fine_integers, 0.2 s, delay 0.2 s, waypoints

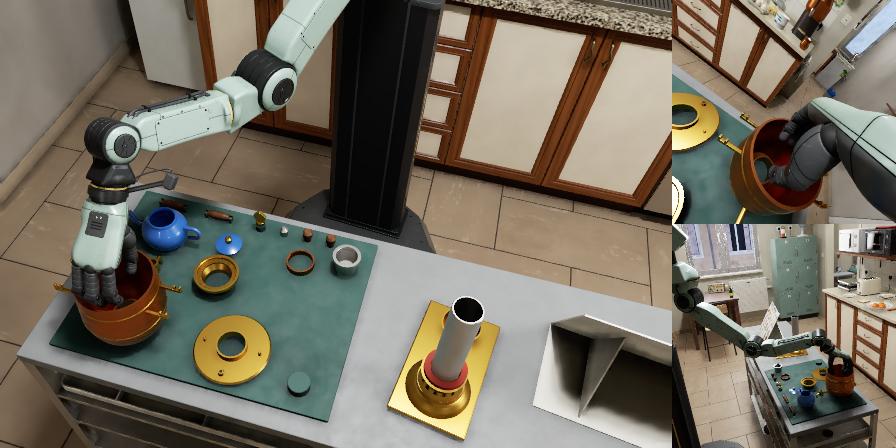R 795 -237 151, 0 0 -100, 100 10 0, 48, tips 20 23 148, 27 90 150, 5 92 150, -17 93 146. Base. Camera 1274 298 1093, -61 -18 -77, -33 94 4
79485,-23743,15099,-21090,-23275,-12,4849,1979,2348,14838,2695,9034,14985,523,9180,14975,-1661,9344,14552,0,0,0

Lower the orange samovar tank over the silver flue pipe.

79418,-23818,14683,-21159,-23246,-42,5561,1971,1758,14835,2698,9444,14960,523,9475,14977,-1663,9483,14551,6,0,5
